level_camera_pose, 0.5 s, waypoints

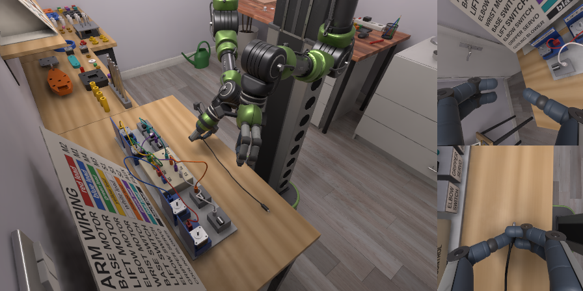R -60 661 726, -30 91 28, 71 1 70, 0, tips 0 -7 129, 12 2 129, -12 13 131. L 62 435 384, -14 61 -78, -10 77 63, 37, tips 0 27 129, 12 -26 131, -12 -27 130. Base. Camera 1502, 1 70 72, 100 -2 0
R485665432470591528571501570000t500500500i500500500m500500500 L516609346486561422490577563037t500500500i500500500m500500500 B500500500

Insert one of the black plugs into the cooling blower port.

R469656450469595494584531544000t500511493i500493495m500483487
